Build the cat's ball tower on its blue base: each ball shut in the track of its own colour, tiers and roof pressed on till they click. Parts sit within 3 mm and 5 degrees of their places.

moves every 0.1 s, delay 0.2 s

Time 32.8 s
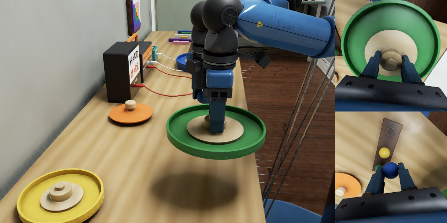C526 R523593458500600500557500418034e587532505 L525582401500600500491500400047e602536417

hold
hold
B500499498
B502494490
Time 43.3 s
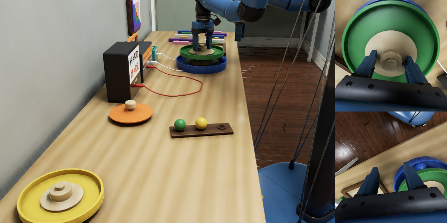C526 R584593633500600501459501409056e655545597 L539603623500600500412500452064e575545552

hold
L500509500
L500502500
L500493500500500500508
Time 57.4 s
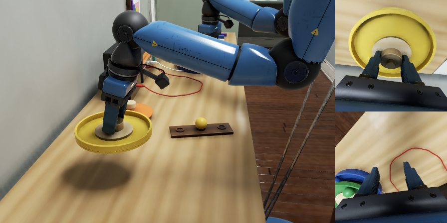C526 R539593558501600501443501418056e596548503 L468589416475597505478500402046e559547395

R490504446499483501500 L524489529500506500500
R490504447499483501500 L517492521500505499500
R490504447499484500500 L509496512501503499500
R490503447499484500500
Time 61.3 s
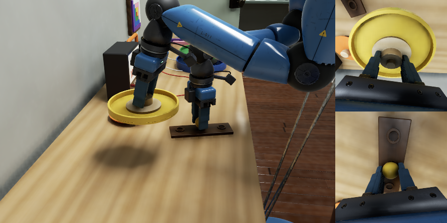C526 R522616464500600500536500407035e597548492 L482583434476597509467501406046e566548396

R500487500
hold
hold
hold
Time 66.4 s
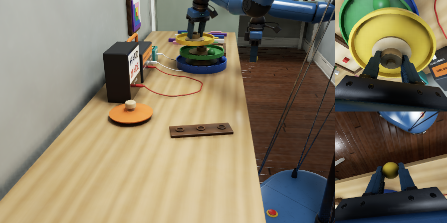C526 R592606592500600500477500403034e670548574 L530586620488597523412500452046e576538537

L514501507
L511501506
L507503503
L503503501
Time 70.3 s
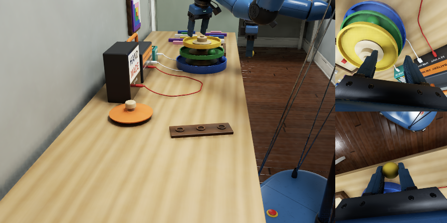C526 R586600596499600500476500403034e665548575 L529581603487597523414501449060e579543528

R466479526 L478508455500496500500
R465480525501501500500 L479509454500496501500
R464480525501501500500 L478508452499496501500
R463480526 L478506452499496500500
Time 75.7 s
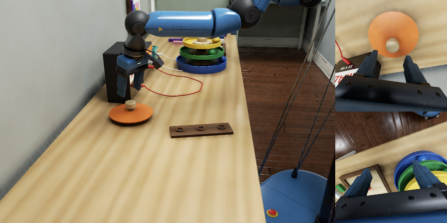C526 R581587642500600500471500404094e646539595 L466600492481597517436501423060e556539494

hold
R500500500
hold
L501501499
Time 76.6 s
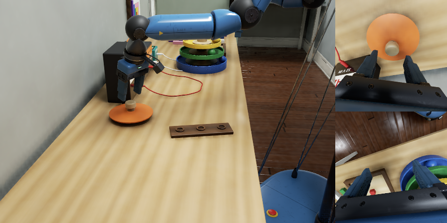C526 R586590645500600500471500404094e648540596 L467605492481597517436501423060e556539494

L500514500
L501507500
hold
L501500500
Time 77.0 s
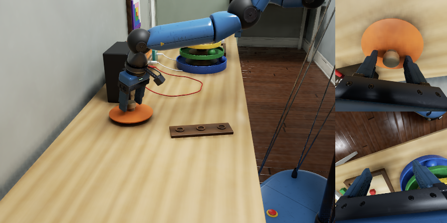C526 R586590645500600500471500404094e648540596 L467614491480597517437500422060e555538494

L501500500500500500464
hold
hold
hold
hold
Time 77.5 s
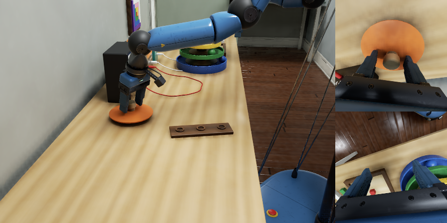C526 R586590645500600500471500404094e648540596 L467614491480596517437500422060e556538494

hold
hold
hold
L500486500
L502471501
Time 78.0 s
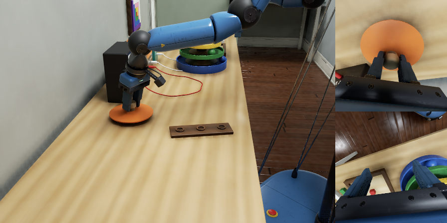C526 R586590645500600500471500404094e648540596 L467614491480596517437500422035e556538494

L516465501500501500500
L532468502500503500500
L545479503500503500500
L551490507500503500500
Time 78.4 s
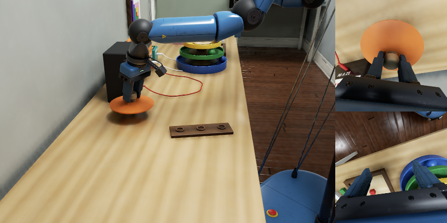C526 R585590645500600500471500404094e648540596 L470604492480597517437500423035e560541495

L549498517500503499500
L543501528500504499500
L536501537500504500500
L531500544501504500500
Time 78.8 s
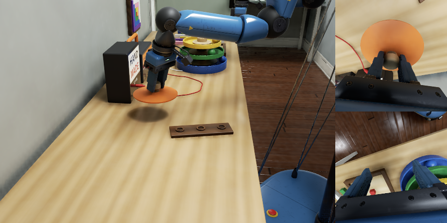C526 R586590645500600500471500404094e648540596 L490598495480597517433500425035e580547498

L525499548501504500500
L520499551501503500500
L517499551500503500500
L515499551501504500500
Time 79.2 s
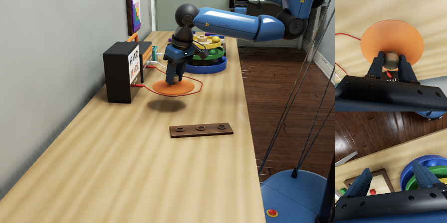C526 R586590645500600500471500404094e648540596 L504599514481597518429499430035e595549500

L514499551501504499500
L515499552501504499500
L515499552501504500500
L514500551501503500500
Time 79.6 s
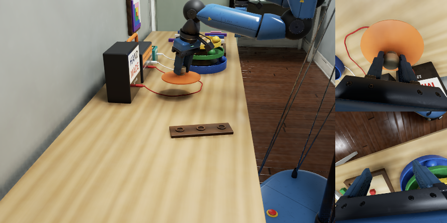C526 R586590645500600500471500404094e648540596 L511598536483597519426500433035e597549500

L514500551501503500500
L514499551500503500500
L512498542500503500500
L508498530501503500500
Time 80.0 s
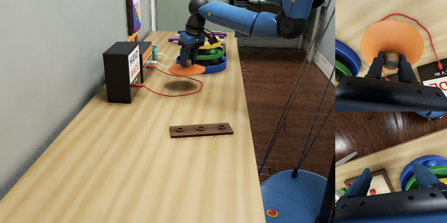C526 R586590645500600500471500404094e648540596 L518598559484597520422500437035e594549503

L504499516
L501499505
hold
hold
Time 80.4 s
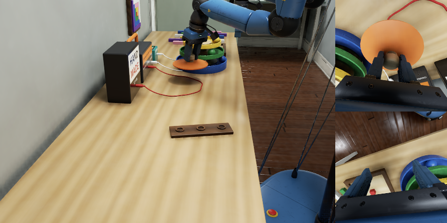C526 R586590645500600500471500404094e648540596 L522598572484597520420500440035e590548507

hold
hold
L500485501500501500500
L501469502500503500500
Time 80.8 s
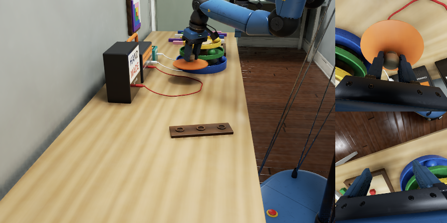C526 R586590645500600500471500404094e648540596 L522598572484597521420500440035e590548507

L502458507500503500500
L503454515500503500500
L507460528500503500500
L512473539500503499500
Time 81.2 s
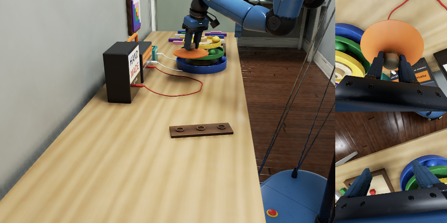C526 R586590645500600500471500404094e648540596 L522584575485596521418500443035e588548508

L516486546500503499500
L518494549500503500500
L518496550500503500500
L518496549501503500500
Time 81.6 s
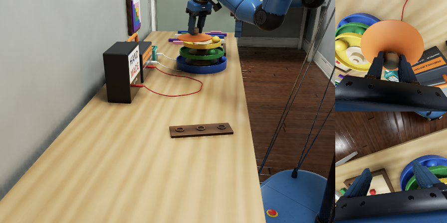C526 R586590645500600500471500404094e648540596 L528574592486597521416500447035e582546519

L518496549501503500500
L516497547501503500500
L513501538500503500500
L509504527500502500500
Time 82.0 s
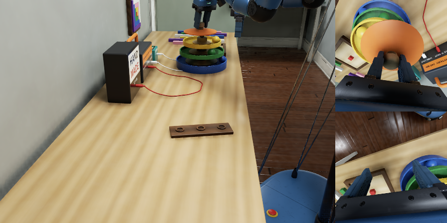C526 R586590645500600500471500404094e648540596 L536573614487597522413500450035e579541532

L505503514501501500500
hold
hold
hold
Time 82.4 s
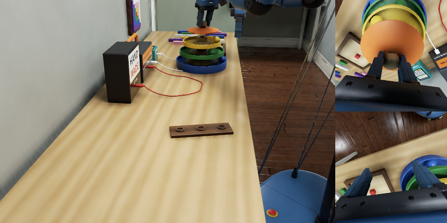C526 R586590645500600500471500404094e648540596 L539574624488597523412500453035e579537540

hold
hold
R500500500 L499502500
L499504500
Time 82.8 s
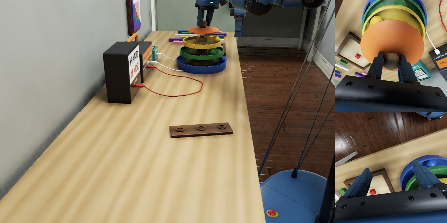C526 R586590645500600500471500404094e648540596 L539574624488597523412500453035e579537540

L500504500
L500503500
L500502500
L500502500
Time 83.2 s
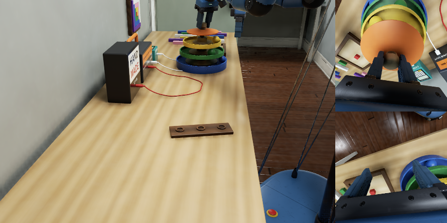C526 R586590645500600500471500404094e648540596 L539576624488597523412500453035e579538540

L500503500
L500503500
hold
hold
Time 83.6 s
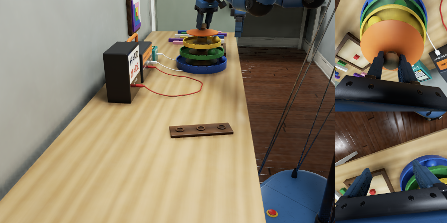C526 R586590645499600500471500404094e648540596 L539577624487597523412500452035e579538540

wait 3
L501499501
L502498501
hold
hold
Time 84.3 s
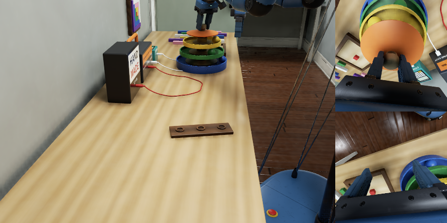C526 R586590645500600500471500404094e648540596 L538578624488597523412500452035e579538540

hold
L501499500500500500517
hold
hold
hold
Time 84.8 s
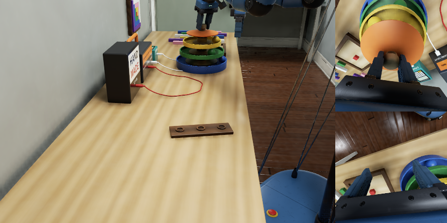C526 R586590645500600500471500404094e648540596 L539577624487597522412499452035e579538540

hold
hold
L500503500
L500508500
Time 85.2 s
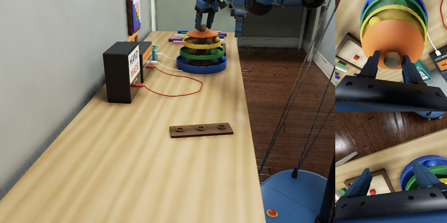C526 R586590645499600500471500404094e648540596 L539577624487597522412499452052e579538540

L500510500
L500509500
L500506500
L500506500
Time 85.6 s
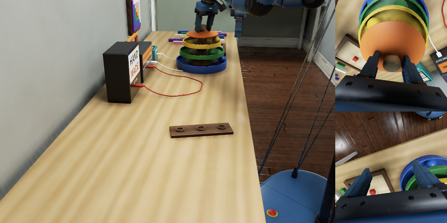C526 R586590645499600500471500404094e648540596 L539580624487597522412499452052e579538540

L500499500
L500485501
L502474493500500499540
L507473476501500500540
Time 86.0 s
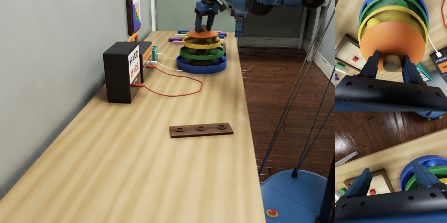C526 R586590645500600500471500404094e648540596 L539579624487597522412499452052e579538540

L511485460500500500540
L513500451500500500540
L513511449500500500533
L513516449
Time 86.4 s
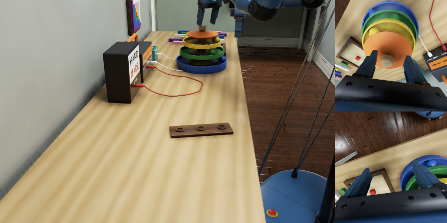C526 R586590645499600500471500404094e648540596 L542571613487597523412500452069e581541534

L514518450
L514518450
L511516455
L508512465
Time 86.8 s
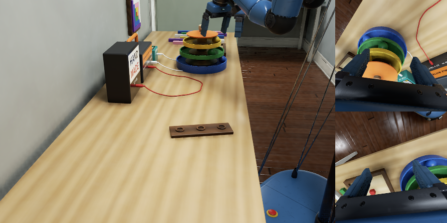C526 R586590645500600500471500404094e648540596 L548578590487596523412500452094e590548513

L505508478
hold
L500501499
hold
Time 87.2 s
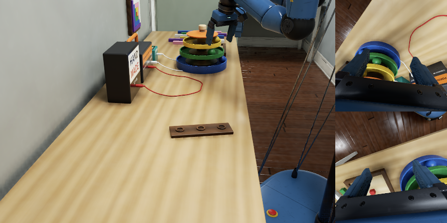C526 R586590645499600500471500404094e648540596 L551582577488596523412500452094e598549499

hold
hold
hold
L500500499
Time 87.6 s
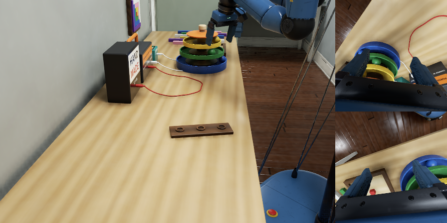C526 R586590645500600500471500404094e648540596 L551582577488597523412500452094e598549498

hold
hold
hold
hold
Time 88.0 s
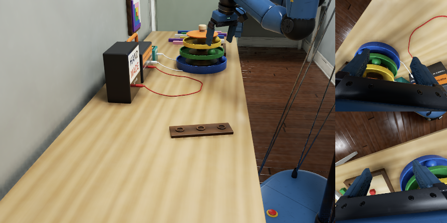C526 R586590645500600500471500404094e648540596 L551582577488597523412500452094e598549498

hold
hold
hold
hold
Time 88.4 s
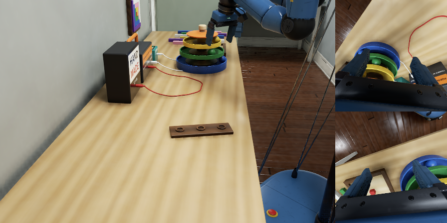C526 R586590645500600500471500404094e648540596 L551582577488597523412500452094e598549498

hold
hold
hold
hold
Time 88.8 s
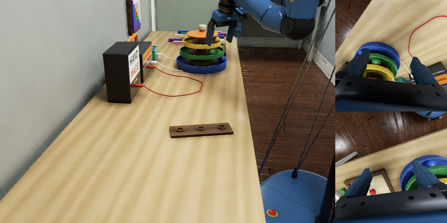C526 R586590645500600500471500404094e648540596 L551582577488597523412500452094e598549498

done
